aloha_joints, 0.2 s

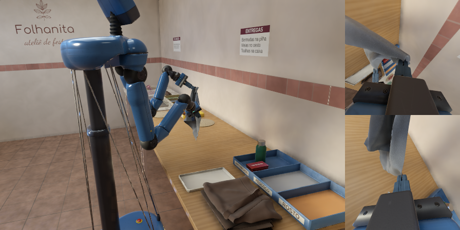R joints -22 2 128 13 -80 -55, 510 15 271, 61 49 -62, 79 -32 53, 2. L joints 16 22 135 41 -107 86, 552 204 419, 69 -46 -55, 59 -9 81, 2. Torso joints 727. Base. Camera -116 -1397 720, 29 92 -28, 95 -31 -4
[0.278, 0.376, 2.349, 0.723, -1.863, 1.500, 0.02, -0.390, 0.039, 2.238, 0.230, -1.395, -0.958, 0.02, 0.727, 0.000, 0.000, 0.000]

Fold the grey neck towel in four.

[0.258, 0.364, 2.368, 0.639, -1.888, 1.611, 0.00, -0.412, 0.064, 2.256, 0.147, -1.457, -0.967, 0.00, 0.727, 0.000, 0.000, 0.000]
